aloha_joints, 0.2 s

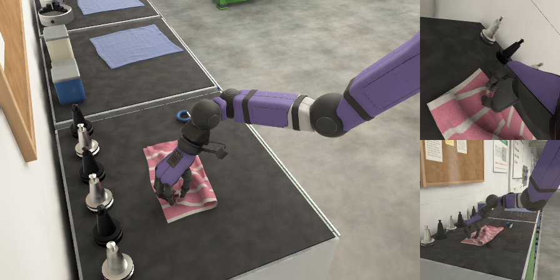R joints 32 30 57 -64 -52 -4, 546 -126 974, 0 0 -100, 82 58 0, 22, tips 16 30 122, 21 67 123, 4 66 123, -12 66 120, -28 70 108. Torso joints 490. Base. Camera 478 558 1738, -3 -77 -64, -100 4 -1
[0.557, 0.523, 0.997, -1.116, -0.902, -0.069, 0.23, 0.016, 0.030, 0.122, 0.021, 0.067, 0.123, 0.004, 0.066, 0.123, -0.012, 0.066, 0.120, -0.028, 0.070, 0.108, 0.490, 0.000, 0.000, 0.000]

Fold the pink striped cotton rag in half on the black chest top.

[0.558, 0.524, 0.997, -1.117, -0.903, -0.069, 0.13, 0.015, 0.035, 0.122, 0.021, 0.061, 0.123, 0.004, 0.061, 0.123, -0.012, 0.060, 0.120, -0.028, 0.066, 0.108, 0.490, 0.000, 0.000, 0.000]
